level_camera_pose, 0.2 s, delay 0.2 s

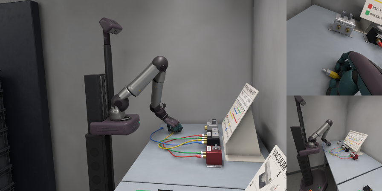R 203 512 1813, 13 95 28, 90 0 -43, 15, tips 17 26 106, 18 68 108, 6 44 74, -10 40 66, -21 39 59. Base. Camera 510, -1 13 99, 100 5 0
R551628703513595528590500457015t500500500i500500500m500500500r500500500l500500500 B500500500

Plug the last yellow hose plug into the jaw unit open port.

R551629703513595528591500457015i499500499
